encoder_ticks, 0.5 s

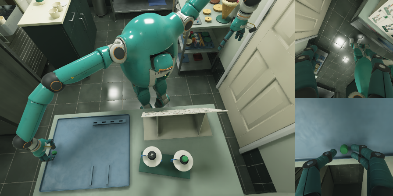R joints 45 101 -106 48 154 -58 -33, 159 -806 36, -1 0 -100, 85 -53 -1, 35, tips 0 -27 145, 12 26 146, -12 26 146. L joints 6 133 21 115 -44 87 -56, 300 321 360, 0 0 -100, 0 -100 0, 126, tips 0 75 145, 12 -74 147, -12 -74 147. Torso joints 488. Base. Camera 636 -428 939, -44 26 -86, 56 83 -3
2562,3197,845,2594,3806,1391,1671,35,0,-27,145,12,26,146,-12,26,146,2119,3561,2290,3354,1552,3035,1409,126,0,75,145,12,-74,147,-12,-74,147,488,0,0,2048

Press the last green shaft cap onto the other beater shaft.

2542,3178,848,2581,3824,1401,1663,35,0,-27,145,12,26,146,-12,26,146,2119,3561,2290,3354,1552,3035,1409,126,0,75,145,12,-74,147,-12,-74,147,488,0,0,2048
